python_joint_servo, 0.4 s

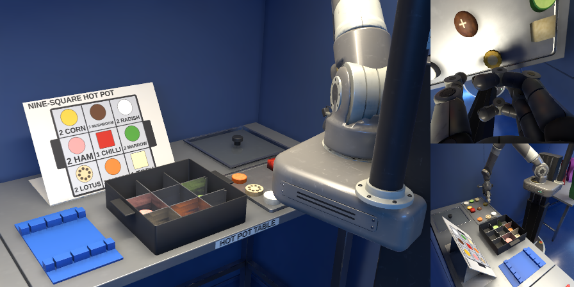R joints 46 44 -15 113 15 29 35, 310 -420 88, -1 -1 -100, -50 -87 1, 78, tips 0 -89 176, 30 -26 118, 0 13 190, -30 -25 119. Torso joints 925. Base. Camera -329 878 725, 61 -70 -38, -75 -67 3
arm.servo_j([0.811, 0.766, -0.254, 1.977, 0.264, 0.510, 0.609])
arm.gripper.move(0.078)
arm.move_thumb(0.000, -0.089, 0.176)
arm.move_index(0.030, -0.026, 0.118)
arm.move_middle(0.000, 0.013, 0.190)
arm.move_ring(-0.030, -0.025, 0.119)
torso.move(0.925)
base.move(0.000, 0.000, 0.000)

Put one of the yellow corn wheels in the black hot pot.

arm.servo_j([0.810, 0.770, -0.254, 1.971, 0.264, 0.511, 0.610])
arm.gripper.move(0.072)
arm.move_thumb(0.000, -0.081, 0.179)
arm.move_index(0.031, -0.026, 0.118)
arm.move_middle(0.000, 0.013, 0.191)
arm.move_ring(-0.030, -0.026, 0.120)
